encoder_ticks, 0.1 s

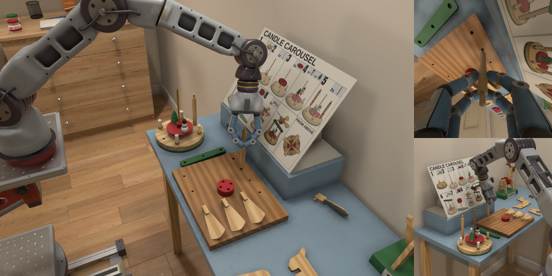R joints 22 48 68 -22 68 17, 896 -339 149, -17 -31 -94, 87 -50 0, 10, tips 18 -13 147, 18 13 146, -18 7 144, -18 -7 144. Torso joints 380. Base. Camera 508 -951 727, 32 72 -62, 91 -41 0
2299,2595,2821,1798,2824,2240,10,18,-13,147,18,13,146,-18,7,144,-18,-7,144,380,0,0,2048

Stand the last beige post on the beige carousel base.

2297,2582,2842,1797,2818,2245,0,18,-7,144,18,4,143,-18,5,143,-18,-5,143,380,0,0,2048
